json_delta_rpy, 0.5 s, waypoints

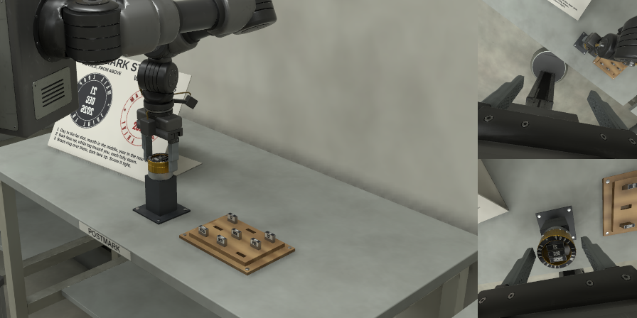R 403 -206 134, 0 0 -100, -37 -93 0, 79. L 313 -50 510, 0 0 -100, 0 -100 0, 110. Camera -1116 -1026 890, 85 35 -40, 38 -92 1

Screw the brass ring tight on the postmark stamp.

{"right": {"position": {"x": 0.4, "y": -0.2, "z": 8.2}, "rotation": {"roll": 0.0, "pitch": 0.0, "yaw": -0.2}, "grip": 0.75}, "left": {"position": {"x": -0.2, "y": 0.0, "z": -0.2}}}
